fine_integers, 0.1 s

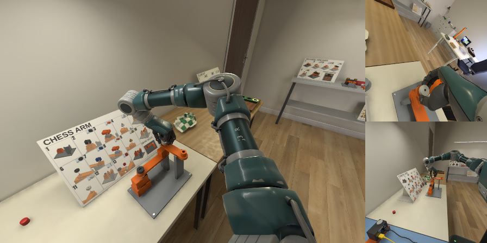R 513 -335 958, -1 0 -100, -70 -71 0, 23, tips 15 28 124, 24 66 125, 6 65 125, -10 42 56, -22 42 51. Base. Head -44 33. Camera 118 -66 1367, 60 -58 -54, -70 -72 0
51294,-33510,95809,29031,-11932,-72,2326,1469,2758,12414,2398,6622,12509,594,6545,12507,-1044,4205,5630,-2167,4160,5139,0,0,0,-7694,5699

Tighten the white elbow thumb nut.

51347,-33551,95825,30533,-7604,-32,2482,1463,2738,12411,2404,6777,12512,593,6694,12508,-1067,4232,5603,-2122,4157,5131,2,-12,-2,-7677,5699
